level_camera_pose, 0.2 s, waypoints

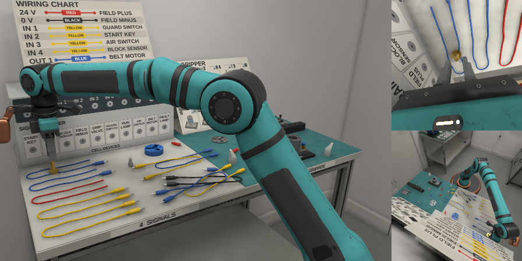R -418 423 903, 0 100 0, 50 0 -87, 26. Base. Camera 485, 1 35 94, 100 -2 0
R395606476500600500550500413026 B500500500

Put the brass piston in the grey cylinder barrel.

R395609476
